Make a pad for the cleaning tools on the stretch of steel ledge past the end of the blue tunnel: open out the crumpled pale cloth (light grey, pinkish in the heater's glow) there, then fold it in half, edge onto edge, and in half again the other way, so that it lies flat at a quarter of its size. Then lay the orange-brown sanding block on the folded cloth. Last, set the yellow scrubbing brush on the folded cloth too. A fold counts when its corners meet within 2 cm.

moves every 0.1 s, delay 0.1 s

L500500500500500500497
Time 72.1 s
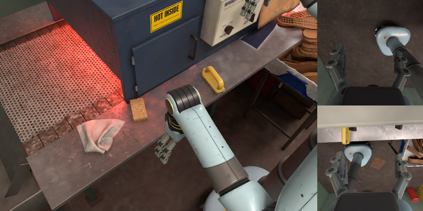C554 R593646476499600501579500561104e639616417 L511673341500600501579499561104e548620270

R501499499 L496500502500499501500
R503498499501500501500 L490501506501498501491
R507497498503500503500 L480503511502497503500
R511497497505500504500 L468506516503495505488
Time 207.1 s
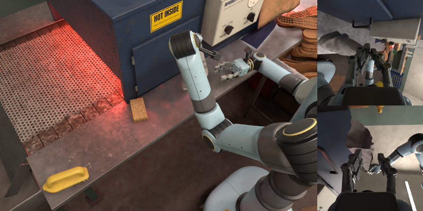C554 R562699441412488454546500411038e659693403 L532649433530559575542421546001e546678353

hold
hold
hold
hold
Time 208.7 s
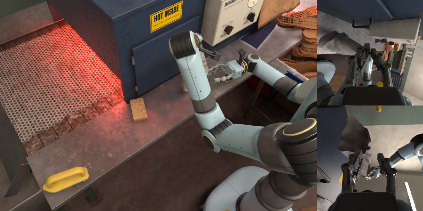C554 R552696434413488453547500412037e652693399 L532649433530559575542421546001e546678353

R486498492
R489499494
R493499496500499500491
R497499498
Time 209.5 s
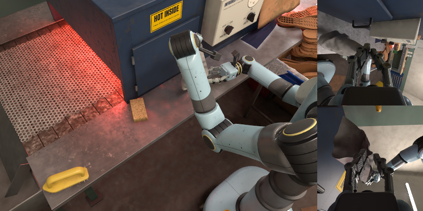C554 R546696431413489452548499412015e646693397 L532649433530559575542421546001e546678353

R500500500500500500495
hold
hold
hold
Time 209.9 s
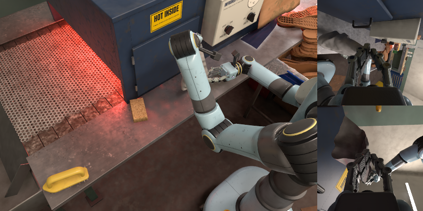C554 R546696431413488452548499412003e646693397 L532649433530559575542421546001e546678353

hold
hold
hold
hold
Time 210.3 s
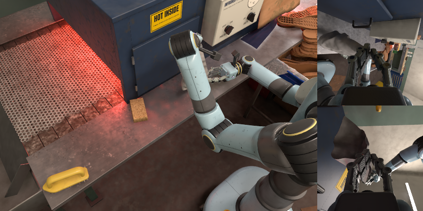C554 R546696431413488452548499412003e646693397 L532649433530559575542421546001e546678353

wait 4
R501498500502501500500 L500500499500499498500
R502497501503501500500 L499501498500498496500
R503495502505501500500 L498502496500496493500
R503494504507502499500 L497504494499494491500
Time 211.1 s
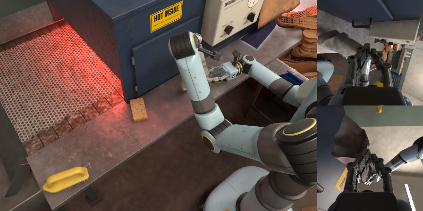C554 R546695431412490453547501412003e647693396 L532650433531559575538420546001e546679352

R504492504509502499500 L496505493499492488500
R505490505510502499500 L496505493499491487500
R505490505511503499500 L496505493498491486500
R505491505511503499500 L495505493498491486500
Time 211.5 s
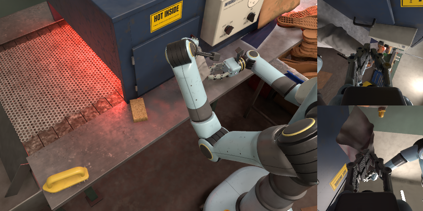C554 R548692433411497455545512411003e649693396 L530652431532555577519416551001e543682346

R505491505511502499500 L495506493498491486500
R505490505511502499500 L495505493499491486500
R505490505511503499500 L495505493499490486500
R505491505510503498500 L495505493499490486500
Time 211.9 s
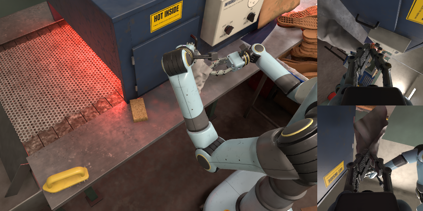C554 R550688435409506459541526413003e651694396 L528654428533550580494417555001e540685338

R505490506510503498500 L495506492498491486500
R505490506511502499500 L495506493498491486500
R505491505511502499500 L495506493499491486500
R505491505511503499500 L496506493499491486500
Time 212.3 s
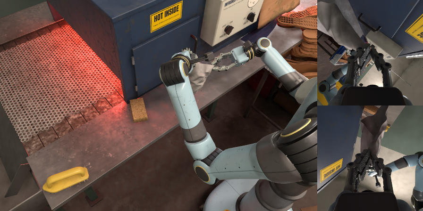C554 R553684437408515464539538416003e653694397 L526657425531546583469422554001e538687329

R504492505511503499500 L497506494499491486500
R504494505511503499500 L498507495498491486500
R505495505510503499500 L499508496498490486500
R505496504510502498500 L500510496498490486500
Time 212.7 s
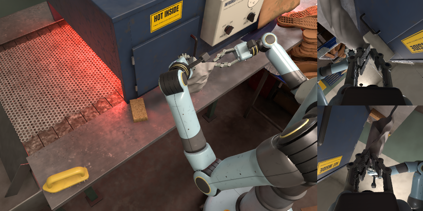C554 R555681440407522472536551422003e654694397 L524660422529541586446433550001e538689321

R504498504511502498500 L500510497499491486500
R504498504511503499500 L500510497499491487500
R504498504511503499500 L500510497498491487500
R504497504511503499500 L501510497498491486500
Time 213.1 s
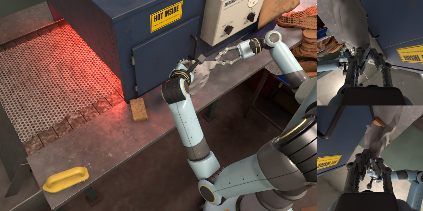C554 R557680442406528479534562430003e655695396 L524664421525538589426448543001e542691315

R504497504510502498500 L501510498498491486500
R504498503511502498500 L501510497498490486500
R504498504511503499500 L501510497499490486500
R505497504511503499500 L501510497499491486500
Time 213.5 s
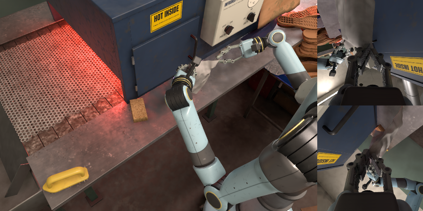C554 R558679444407534488534572439003e655695394 L524669420520536591412466533001e546693311

R505497504511503498500 L500510497498491486500
R504498504510503498500 L500510497498491486500
R504498504509502499500 L501509497498492488500
R503498503508502499500 L501507498499493490500
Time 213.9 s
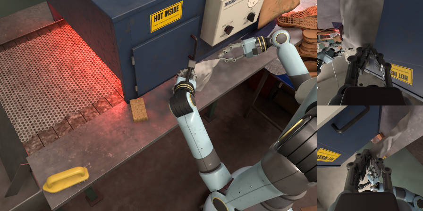C554 R560678446407537498533580450003e655695391 L524673419515534593403487521001e551694307

R502498502506501499500 L500505499499495492500
R501499501504501500500 L500503499499497495500
L500502499499498498500
hold
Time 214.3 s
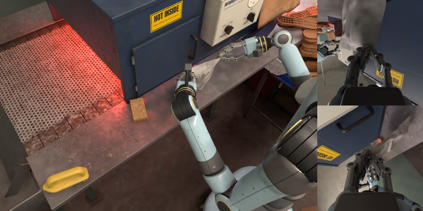C554 R561677447407538503533584457003e655696389 L524676418512534593401499513001e554695306

hold
hold
hold
hold
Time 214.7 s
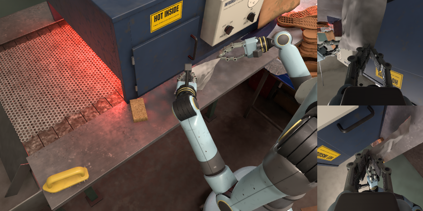C554 R561677447407537504532584457003e655696389 L524676418512535593401500512001e555695306

hold
hold
hold
hold
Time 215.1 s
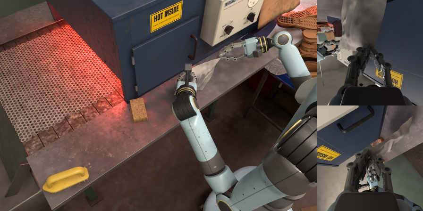C554 R561677447407537504532584457003e655696389 L524676418512535593401500513001e555695306

hold
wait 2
R503499497 L502500497
R505499494500499499500 L505500494
R509499489499499499500 L509499488
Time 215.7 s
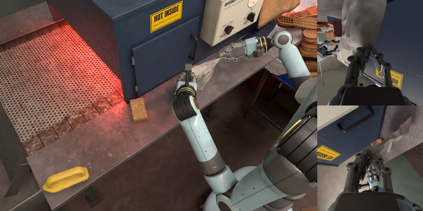C554 R562677446407537504532584457003e656696388 L524676418512535593401500513001e555695305

R512500485498499500500 L512499484
R516500480498498500500 L515500480
R518500478498498500500 L518500478
R517501478498498500500 L518501478
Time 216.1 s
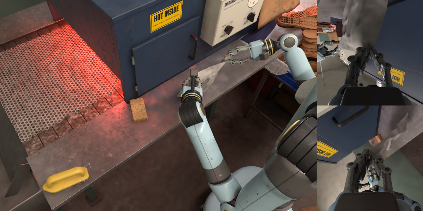C554 R567677440408538501534583456003e660697384 L529676411511535593401499512001e558695298

R516502479498498500500 L517503479
R515506480499498500500 L515507480
R514510482 L514511482
R512515486 L511515486
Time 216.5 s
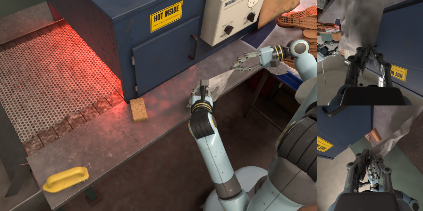C554 R574679431408538498535582455003e669697377 L536678402511535593401500512001e563694285

R509519490 L508519490
R505522494 L505522494
R502524496 L503524496
R501526498 L501526498
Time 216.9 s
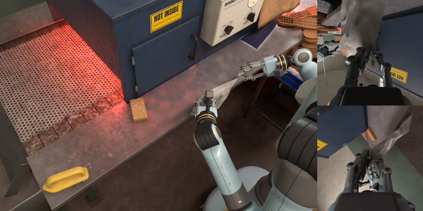C554 R578686426408538498535582455003e676696369 L540685397511535593401500512001e569692277

R500525500499500500500 L500526500
R499522503 L498523502
R497519505500500500500 L496519505
R494514508 L493514509
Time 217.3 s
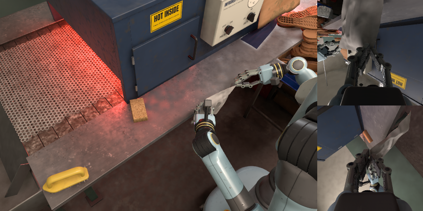C554 R578697426407538497535582455003e678695367 L540696397511534593401500512001e574691276

R491510512 L491509512
R489506515 L488506514
R488504516 L487504515500500500500
R487501517 L487501516
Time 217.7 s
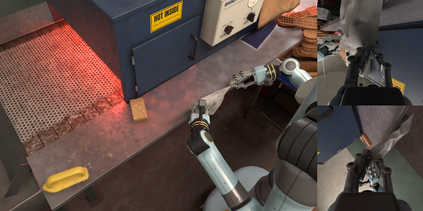C554 R574702431407538497535582455003e675696371 L536701402512535593401500513001e572693282

R487499517 L487499516
R488497517 L487497516
R487495517 L486495517
R487494517 L486494517
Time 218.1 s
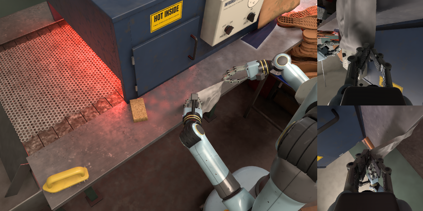C554 R568702438407538497535582455003e669697379 L531701409512534593401500513001e568695291

R487494517 L486494517
R488494517 L487494516
R488494517 L487494516
R488494516 L488494515
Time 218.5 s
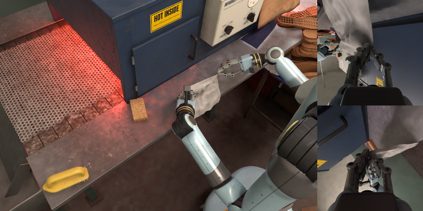C554 R563700446408538497535582455003e663697386 L525698417512534593401500513001e562696300

R488494515 L488494515
R489494514 L489494514
R490494514 L489494513
R491495513 L490494512
